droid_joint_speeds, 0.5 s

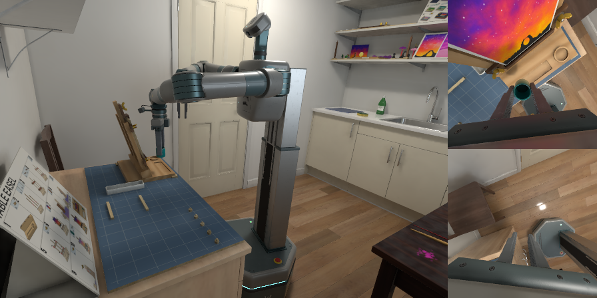R joints 117 76 -121 138 90 -82 -15, 394 -379 1015, 0 0 -100, -97 26 0, 30. L joints 88 22 -102 103 86 -79 -115, 561 51 930, -1 1 -100, -28 -96 -1, 43. Torso joints 765. Base. Camera 627 1224 1324, -30 -90 -31, -95 30 5

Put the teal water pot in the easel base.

[-0.01, 0.00, 0.00, 0.00, -0.01, 0.01, 0.01, 0.77, -0.13, -0.58, 0.01, -0.67, 0.00, 0.02, -0.07, 0.74, 0.004, 0.000, 0.000, 0.000]
